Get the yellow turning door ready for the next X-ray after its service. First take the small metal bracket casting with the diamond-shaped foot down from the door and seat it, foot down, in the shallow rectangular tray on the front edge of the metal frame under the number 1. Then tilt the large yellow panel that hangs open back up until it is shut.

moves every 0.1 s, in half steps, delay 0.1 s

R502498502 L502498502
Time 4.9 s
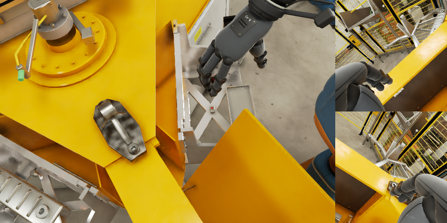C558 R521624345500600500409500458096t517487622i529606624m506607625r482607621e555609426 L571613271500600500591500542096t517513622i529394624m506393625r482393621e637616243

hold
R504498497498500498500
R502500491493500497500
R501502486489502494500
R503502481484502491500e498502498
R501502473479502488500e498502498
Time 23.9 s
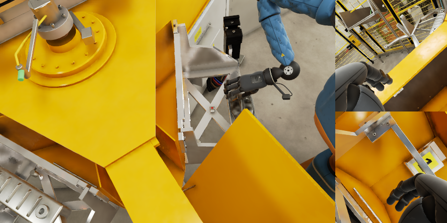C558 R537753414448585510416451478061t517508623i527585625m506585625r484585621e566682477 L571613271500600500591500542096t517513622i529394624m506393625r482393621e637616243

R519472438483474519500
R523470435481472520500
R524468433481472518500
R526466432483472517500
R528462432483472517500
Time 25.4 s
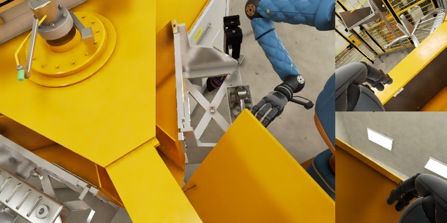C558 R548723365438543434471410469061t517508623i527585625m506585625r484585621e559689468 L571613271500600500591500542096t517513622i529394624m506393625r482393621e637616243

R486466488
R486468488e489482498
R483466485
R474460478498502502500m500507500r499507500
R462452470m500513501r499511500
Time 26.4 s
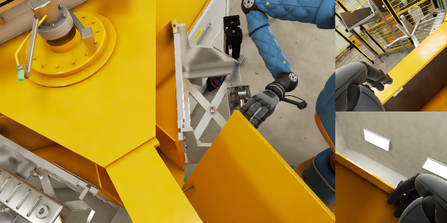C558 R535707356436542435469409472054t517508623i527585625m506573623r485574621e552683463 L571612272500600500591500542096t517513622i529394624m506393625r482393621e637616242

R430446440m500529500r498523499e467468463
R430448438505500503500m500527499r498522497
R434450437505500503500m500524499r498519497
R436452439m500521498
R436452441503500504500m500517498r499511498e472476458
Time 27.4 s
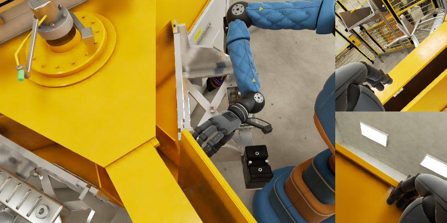C558 R500694331434543438467410473064t517508623i527585625m506592625r483594620e539677442 L570613271500600500591500542096t517513622i529394624m506393625r482393621e637616242

R470480471m500507500r500499500e488488470
R477482476m500506500r500498500e489484476
R482484479503500504500m500505500r500497500
R482488481m500504500r500496500
R483490483m500504500r500496501
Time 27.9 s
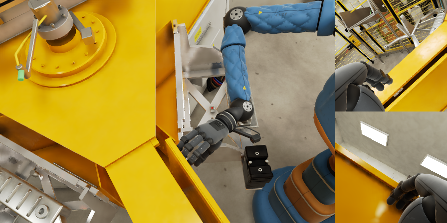C558 R492692325433542439468409473063t517508623i527585625m506589625r483590620e537675436 L571613271500600500591500542096t517513622i529394624m506393625r482393621e637616243

R485490484m500504500r500496501
R487492484m500503499
R488494488r500498500
R493494493m500503500
Rm500503500
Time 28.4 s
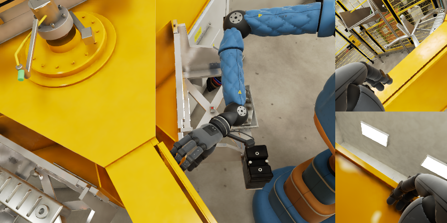C558 R488691321433542439468409472062t517508623i527585625m506588624r484586621e536675433 L571613271500600500591500542096t517513622i529394624m506393625r482393621e637616243

Rm500499500
R504498501500502500500m500497500
Rm500496500
hold
hold
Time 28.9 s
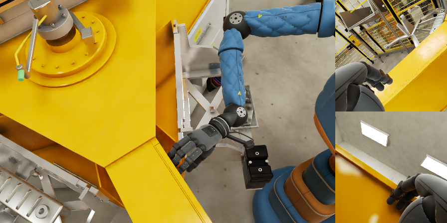C558 R488691321432542440468409472061t517508623i527585625m506586625r484585621e536675433 L571613271500600500591500542096t517513622i529394624m506393625r482393621e637616243

hold
R503498504
hold
R503498504
hold
hold
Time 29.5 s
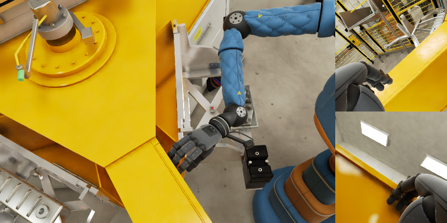C558 R488691321432542440468409472061t517508623i527585625m506586625r484585621e536676433 L571613271500600500591500542096t517513622i529394624m506393625r482393621e637616243

hold
R516496509
R532496521
R551498533e508496531
R566498541e511498537
R571496542e513502538
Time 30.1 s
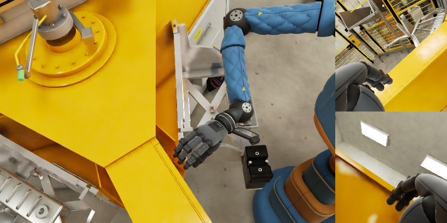C558 R496691326432542440468409472061t517508623i527585625m506586625r484585621e538675440 L571613271500600500591500542096t517513622i529394624m506393625r482393621e637616243

R569498542e513500540
R559498536
R548498528
R534498518
R523498512
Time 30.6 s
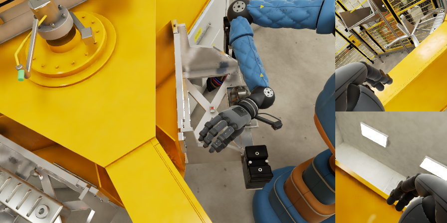C558 R511691336432542440468409472061t517508623i527585625m506586625r484585621e541676448 L571613271500600500591500542096t517513622i529394624m506393625r482393621e637616243

R511498506
hold
hold
R504496501
hold
hold
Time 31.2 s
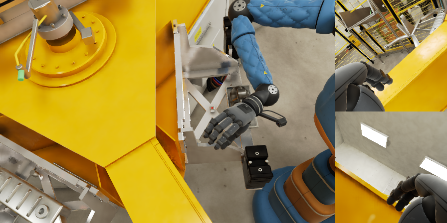C558 R513691337432542440468409472061t517508623i527585625m506586625r484585621e542676449 L571613271500600500591500542096t517513622i529394624m506393625r482393621e637616243

R502498502
hold
hold
hold
hold
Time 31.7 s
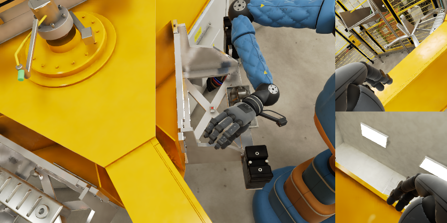C558 R513691337432542440468409472061t517508623i527585625m506586625r484585621e542676449 L571613271500600500591500542096t517513622i529394624m506393625r482393621e637616243

hold
hold
hold
hold
hold
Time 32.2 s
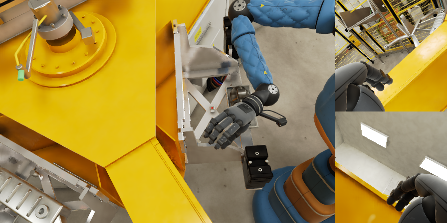C558 R513691337432542440468409472061t517508623i527585625m506586625r484585621e542676449 L571613271500600500591500542096t517513622i529394624m506393625r482393621e637616243

done
